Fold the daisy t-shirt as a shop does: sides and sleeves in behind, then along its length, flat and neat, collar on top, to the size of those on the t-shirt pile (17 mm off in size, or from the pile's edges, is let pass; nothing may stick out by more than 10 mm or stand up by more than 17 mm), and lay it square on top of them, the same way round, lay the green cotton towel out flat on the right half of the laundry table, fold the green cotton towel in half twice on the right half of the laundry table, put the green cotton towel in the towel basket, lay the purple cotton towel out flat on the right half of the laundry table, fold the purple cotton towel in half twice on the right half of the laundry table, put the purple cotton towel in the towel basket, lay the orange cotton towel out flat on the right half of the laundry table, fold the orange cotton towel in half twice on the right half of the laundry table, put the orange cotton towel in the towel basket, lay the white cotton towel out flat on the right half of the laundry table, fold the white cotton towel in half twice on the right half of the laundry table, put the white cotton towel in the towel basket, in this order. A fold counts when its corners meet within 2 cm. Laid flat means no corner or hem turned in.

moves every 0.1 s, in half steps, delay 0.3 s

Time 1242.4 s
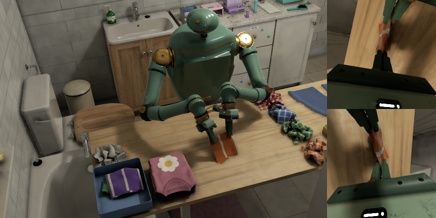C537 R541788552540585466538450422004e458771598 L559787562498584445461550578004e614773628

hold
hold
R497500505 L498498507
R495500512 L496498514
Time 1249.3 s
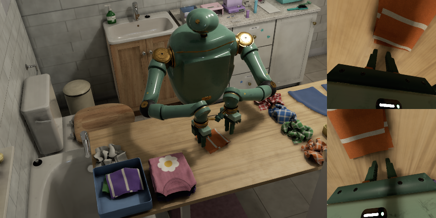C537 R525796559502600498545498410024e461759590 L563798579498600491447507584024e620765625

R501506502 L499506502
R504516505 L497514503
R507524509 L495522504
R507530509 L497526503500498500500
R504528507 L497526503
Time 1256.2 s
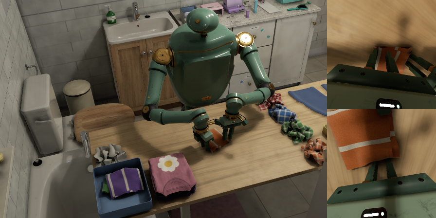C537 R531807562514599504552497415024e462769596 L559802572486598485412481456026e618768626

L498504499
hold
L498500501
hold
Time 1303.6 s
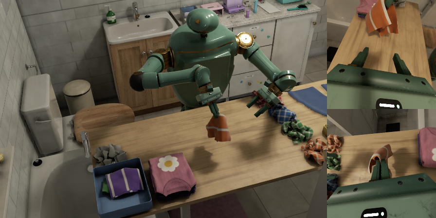C537 R543752556532579448411506455002e454715587 L586758571425563478475505597070e643766640

hold
hold
hold
hold
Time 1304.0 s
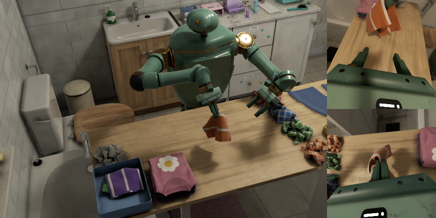C537 R543752556532579448411506455002e454715587 L586758571425563478475505597070e643766640

hold
hold
hold
hold
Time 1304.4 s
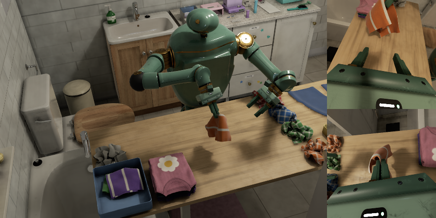C537 R543752556532579448411506455002e454715587 L586758571425563478475505597070e644766640

hold
hold
hold
hold
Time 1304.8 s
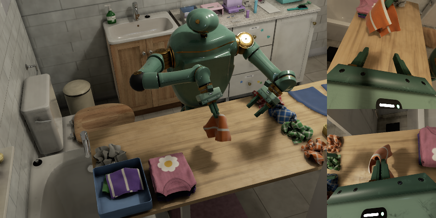C537 R543752556532579448411506455002e454715587 L586758571425563478475505597070e643766640

hold
hold
hold
R499494498500504500500 L499492502501496502500
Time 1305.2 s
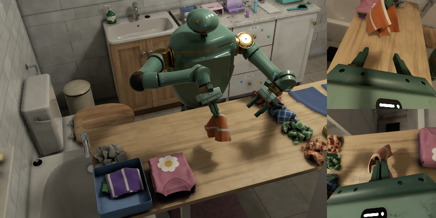C537 R543752556532579448411506455002e454715587 L586758571425563478475505597070e643766640

R503488497502510499500 L499486504499492504500
R505482496504516499500 L498478507500486506500e500508508
R505480496506520500500 L496474509500484506500
R505478496506522500500 L493470510500484506500
R505478496506522500500 L493472510498484509500
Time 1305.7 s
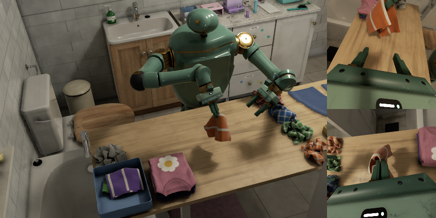C537 R544751556530579447410507458002e455714587 L586756571425561475472505596070e644766640

R505478496506522498500 L493472510498482509500
R506478498506520498500 L491474511500482508500
R505476496504520499500 L489472513500484508500
R505476495506522500500 L489474513498484509500
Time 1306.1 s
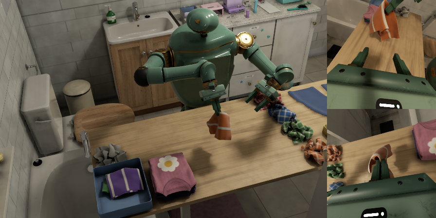C537 R545747555522582447404508473002e461708587 L585751573426557466461503592070e645768642

R507478496506522500500 L488476516496482509500
R509478495506522498500 L486478516496482507500
R507476496505522496500 L483476515495484505500e496508501
R505478496505520496500 L479476514495484505500e493508496
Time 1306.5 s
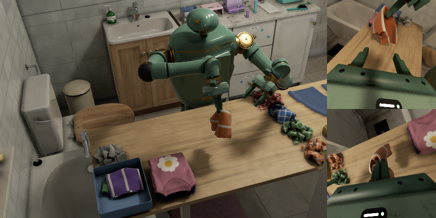C537 R546742554514584448401510489002e466702588 L583745575427553456449501586070e646768644

R505480496505518496500 L475478513495484505500e493504496
R508480498506518498500 L473480514495484505500e492500494
R506480498504518499500 L473480514495484505500e491500490
R505484496503518497500 L475482513497486505500e489500489
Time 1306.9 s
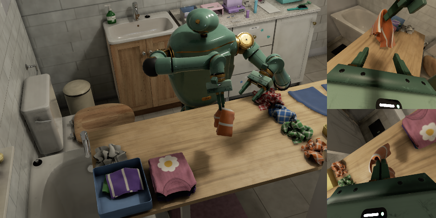C537 R548738553508586450401512505002e472696589 L580741578431548445438500578070e646770645

R505484496503516497500 L474484511497486503500e488498487
R503482497504516499500 L470484512495486504500
R504482499504514499500 L469486515495488504500
R503484497503514497500 L473488514497488503500
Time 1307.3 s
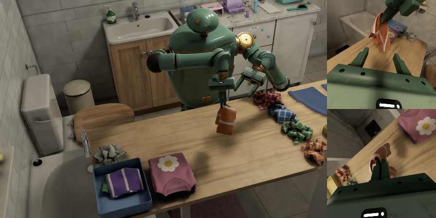C537 R549734551502588453403513520002e478692591 L574736581437543435428500570070e643770642

R501488498503512497500 L476492511497490503500
R502492499502508499500 L484494509499494502500
L491496505
R501498502
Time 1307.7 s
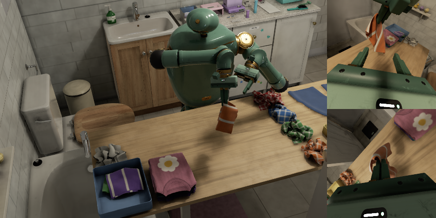C537 R550731551499589455406514530002e481689592 L568734584442540429422500563070e641769640

hold
hold
L501500502
hold
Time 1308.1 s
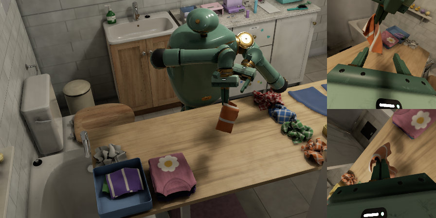C537 R550730551497590456407514533002e482689592 L566733585444539427421500561070e639768638

hold
hold
hold
hold
